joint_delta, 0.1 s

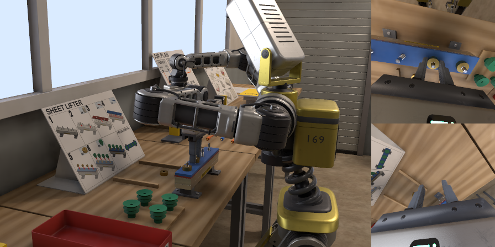R joints 132 56 -125 101 -68 87 78, 431 -299 181, 0 -1 -100, -65 -76 1, 43. L joints 97 8 -91 112 97 -87 95, 297 -41 103, 0 0 -100, 15 99 0, 28. Torso joints 383. Base. Camera -4 1193 526, 25 -94 -24, -96 -27 2

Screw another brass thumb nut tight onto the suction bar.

R503499502497503505499500 L499500507500501494215488 T496 B500500500
